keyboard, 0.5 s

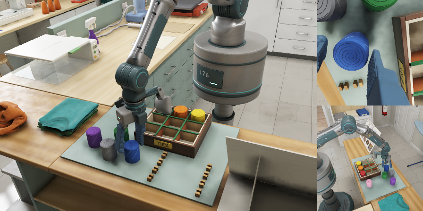R -92 630 771, 0 100 1, 82 -1 58, 64. Base. Camera 703, -2 53 85, 100 4 0

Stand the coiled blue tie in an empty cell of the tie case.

> a1 f4 s1 x20
